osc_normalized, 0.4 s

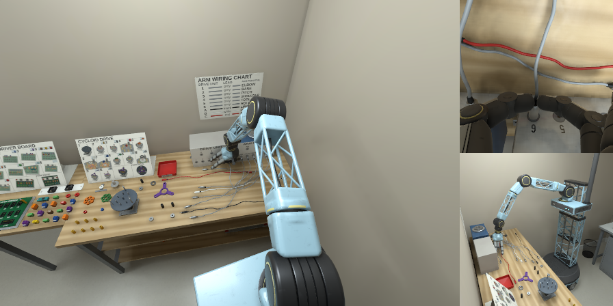R 887 -101 54, 21 1 -98, 12 99 4, 3, tips 0 -15 157, 30 119 162, 0 11 159, -30 119 162. Base. Camera 17 178 1075, 67 -22 -71, -31 -95 0

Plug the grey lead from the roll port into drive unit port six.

[-0.003, -0.003, 0.003, 0.000, 0.000, 0.000, 0.77, 0.000, -0.012, -0.002, 0.000, 0.006, -0.006, 0.000, 0.011, 0.000, 0.000, 0.006, -0.007, 0.000, 0.000, 0.000]
